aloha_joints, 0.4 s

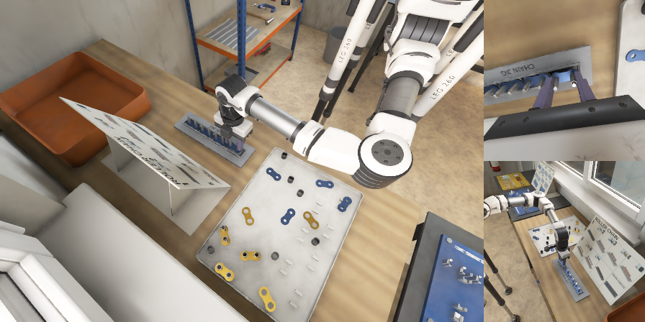R joints -16 80 96 111 102 89 83, 585 -298 853, 0 0 -100, 0 100 0, 41. Torso joints 680. Base. Camera 928 -23 1473, -42 -30 -86, -58 81 0
[-0.276, 1.390, 1.670, 1.946, 1.776, 1.548, 1.457, 0.37, 0.680, 0.000, 0.000, 0.000]

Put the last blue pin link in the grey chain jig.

[-0.277, 1.384, 1.682, 1.942, 1.786, 1.539, 1.460, 0.28, 0.680, 0.000, 0.000, 0.000]
